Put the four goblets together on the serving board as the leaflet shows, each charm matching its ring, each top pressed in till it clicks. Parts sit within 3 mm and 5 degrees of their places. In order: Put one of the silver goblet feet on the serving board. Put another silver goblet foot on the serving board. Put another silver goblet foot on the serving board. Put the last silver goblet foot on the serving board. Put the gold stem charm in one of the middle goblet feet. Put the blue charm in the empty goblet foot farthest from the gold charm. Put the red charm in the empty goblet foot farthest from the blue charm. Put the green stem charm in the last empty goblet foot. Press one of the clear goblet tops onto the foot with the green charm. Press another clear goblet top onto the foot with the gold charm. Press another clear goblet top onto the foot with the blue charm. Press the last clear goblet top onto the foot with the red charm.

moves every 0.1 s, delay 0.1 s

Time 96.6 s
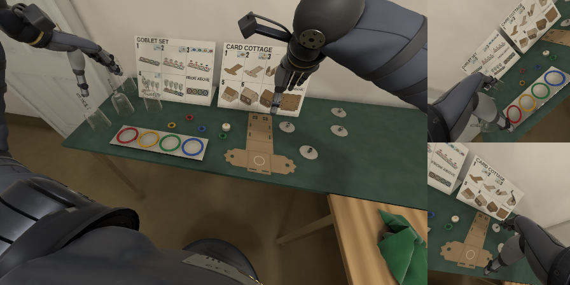C551 R543562341500600500538500593096t515488623i521606624m504606625r487607622l472604602e604538284 L423559355500600500462500407096t515512623i521394624m504394625r487393622l472396602e380571293 E523551

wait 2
Ri501500500r500489501l500498501
Ri502500500m501500500r500458494l502476507
Ri502500500m502500500r502437467l506446496
Rr503451448l507440468
Rr502479458l505463455
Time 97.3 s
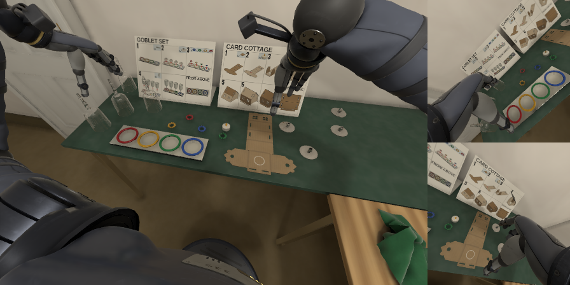C551 R543562341500600500538500593096t515488623i523605624m505606625r488560612l474575609e604538284 L423559355500600500462500407096t515512623i521394624m504394625r487393622l472396602e380571293 E523551

Rl501490466
hold
Rr500500498l500502495
Rr500500498l500501497
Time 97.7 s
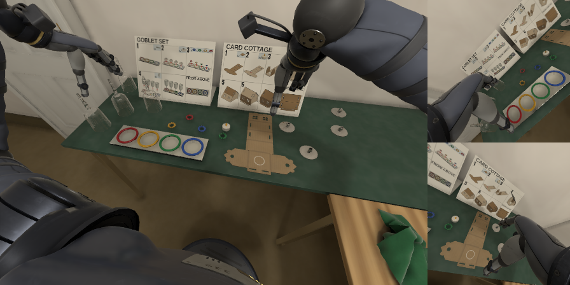C551 R543562341500600500538500593096t515488623i523606624m506606625r490539570l478538563e604538284 L423559355500600500462500407096t515512623i521394624m504394625r487393622l472396602e380571293 E523551

R499501500499499501500r500500498l501500498
R496503500498498503500r500500498
R493504500497498506500r500500498
R491505500496497508500e501504500
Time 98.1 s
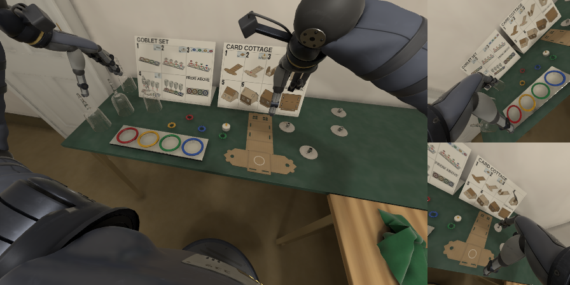C551 R542562341497600498536503593096t515488623i523606624m506606625r490539568l479539560e604539284 L423559355500600500462500407096t515512623i521394624m504394625r487393622l472396602e380571293 E523551

R489506500495496510500r500501499e502505499
R486506500495495513500e503508499
R483505499494495516500e502511500
R480504499493494518500e502512500
